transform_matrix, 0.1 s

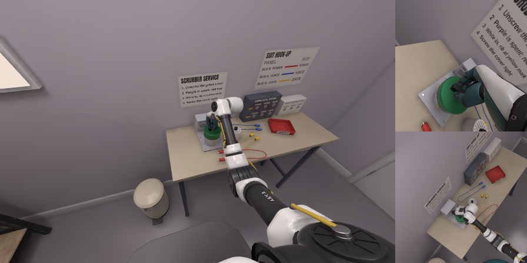R 608 -262 137, -1 -1 -100, 93 37 -1, 10, tips 18 34 124, 22 59 125, 4 58 125, -13 55 121, -28 55 110. Base. Camera 77 -26 659, 69 -19 -69, -27 -96 0
matrix: -0.367 0.930 -0.006 0.608 0.930 0.367 -0.010 -0.262 -0.007 -0.009 -1.000 0.137; gripper: 0.010; thumb: 0.018 0.034 0.124; index: 0.022 0.059 0.125; middle: 0.004 0.058 0.125; ring: -0.013 0.055 0.121; little: -0.028 0.055 0.110
base: 0.000 0.000 0.000

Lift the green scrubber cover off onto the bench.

matrix: -0.688 0.725 -0.002 0.607 0.725 0.688 -0.001 -0.263 0.001 -0.002 -1.000 0.139; gripper: 0.000; thumb: 0.017 0.061 0.112; index: 0.020 0.041 0.118; middle: 0.005 0.049 0.121; ring: -0.012 0.053 0.120
